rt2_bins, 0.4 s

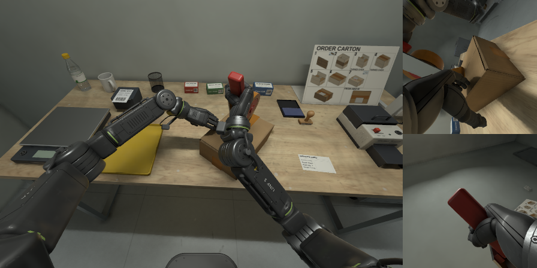R 530 -73 1222, 85 48 21, 34 -80 49, 0, tips 9 45 90, 20 28 69, 3 28 68, -7 21 69, -17 34 84. L 578 -16 989, 40 -34 -85, 42 89 -16, 73, tips 13 3 104, 16 -83 105, 3 -81 105, -11 -82 103, -23 -83 89. Base. Head 0 49. Camera 129 1 1453, 66 0 -75, 0 -100 0

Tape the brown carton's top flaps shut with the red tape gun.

0 102 149 124 118 117 129 255 128 128 128 128 128 128 128 128 128 128 128 128 128 128 128 128 128 128 128 128 128 33 128 128 128 129 129 128 128 128 128 128 128 128 128 128 128 128 128 128 128 128
